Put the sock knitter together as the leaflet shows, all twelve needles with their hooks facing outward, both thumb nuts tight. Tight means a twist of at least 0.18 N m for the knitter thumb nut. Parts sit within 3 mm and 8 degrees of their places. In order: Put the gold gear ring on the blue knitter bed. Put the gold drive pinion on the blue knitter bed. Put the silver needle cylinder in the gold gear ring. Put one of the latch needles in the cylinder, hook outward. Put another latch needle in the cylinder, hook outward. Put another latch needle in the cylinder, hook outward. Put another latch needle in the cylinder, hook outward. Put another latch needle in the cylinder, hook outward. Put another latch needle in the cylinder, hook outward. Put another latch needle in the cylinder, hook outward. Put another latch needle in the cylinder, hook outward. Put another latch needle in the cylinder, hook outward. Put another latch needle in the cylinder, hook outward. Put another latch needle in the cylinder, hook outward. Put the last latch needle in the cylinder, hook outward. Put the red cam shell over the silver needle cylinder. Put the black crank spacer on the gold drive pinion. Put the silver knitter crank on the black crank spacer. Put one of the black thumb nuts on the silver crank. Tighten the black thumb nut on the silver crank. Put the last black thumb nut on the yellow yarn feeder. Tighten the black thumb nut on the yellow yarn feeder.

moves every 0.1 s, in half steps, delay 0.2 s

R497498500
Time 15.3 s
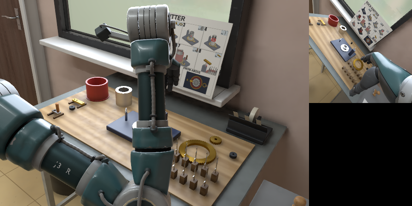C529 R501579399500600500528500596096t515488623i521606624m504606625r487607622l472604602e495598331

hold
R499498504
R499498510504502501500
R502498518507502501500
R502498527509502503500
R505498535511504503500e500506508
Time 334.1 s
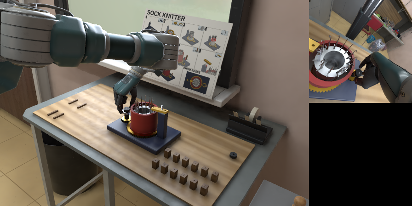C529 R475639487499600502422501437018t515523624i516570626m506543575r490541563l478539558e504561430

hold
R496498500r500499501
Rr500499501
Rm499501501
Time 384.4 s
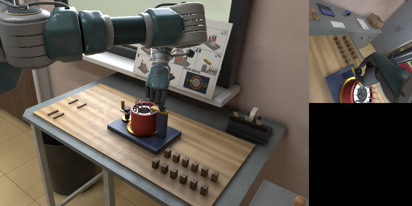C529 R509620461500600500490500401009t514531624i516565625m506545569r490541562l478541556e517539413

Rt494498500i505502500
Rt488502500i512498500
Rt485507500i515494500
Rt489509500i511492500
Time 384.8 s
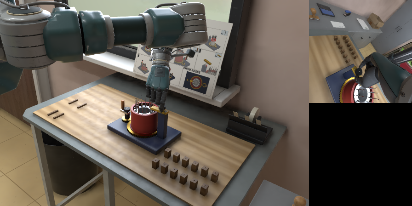C529 R509620460500600500490500401016t515527624i516570625m506545569r490541562l478541556e517539413

Rt497510500i503491499
Rt506512499i496488498
Rt511513498i493486496
Rt512509499i493490497
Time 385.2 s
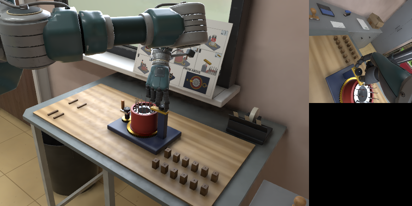C529 R509620460500600500489500401006t500533624i531563625m506545569r490541562l478541556e517539413

Rt512508499i494490496
Rt513508498i494490496
Ri494489495
Rt512511496i493489495
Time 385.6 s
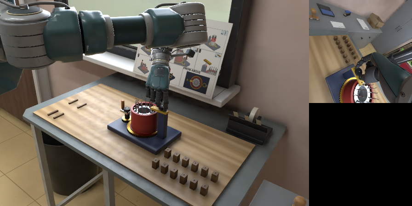C529 R509619460500600500490500401002t503536625i527561626m506545569r490541562l478541556e517539413

Rt512512495i494488495
Rt512513495i495488495
Ri496487496
Rt509515495
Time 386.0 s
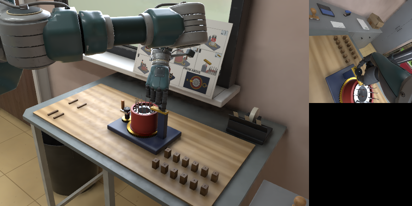C529 R509620460500600500490500401007t509532625i521564625m506545569r490541562l478541556e517539413

Rt503499499i497501500
Rt502496500i498504500
Rt501496500i499505500
Rt497497500i503503500
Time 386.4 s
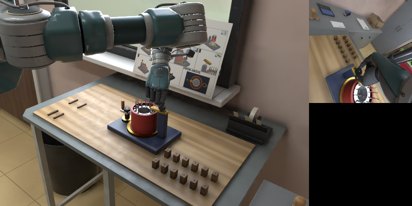C529 R509620461500600500490500401009t516531624i516566625m506545569r490541562l478541556e517539413

Rt490500500i510500500
Rt484505500i514495500
Rt485508500i513493500
Rt493509499i506492499
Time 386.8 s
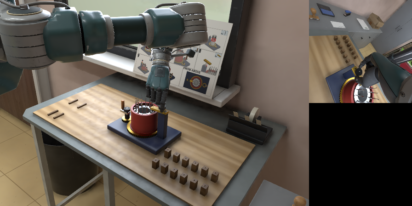C529 R509620460500600500489500401015t513527624i519570625m506545569r490541562l478541556e517539413

Rt503511499i498489498
Rt510513498i493487496
Rt513509499
Ri495491497
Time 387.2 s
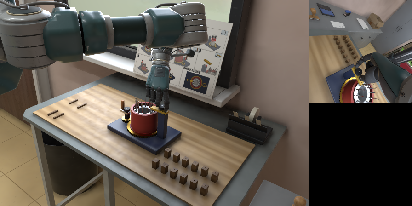C529 R509620460500600500490500401001t500537624i530560625m506545569r490541562l478541556e517539413

Ri495491497
Rt512509497i495491496
Rt512510497i494490496
Rt513511496i494489496
